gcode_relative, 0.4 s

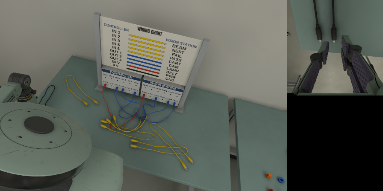R 459 399 68, -17 -3 -98, 12 -99 0, 25. Base. Camera -32 -233 1041, 66 8 -75, 24 -96 12

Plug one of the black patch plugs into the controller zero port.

G91 G1 X16.2 Y4.3 Z-36.8 A0.3 B-0.4 C0.9 S24.5
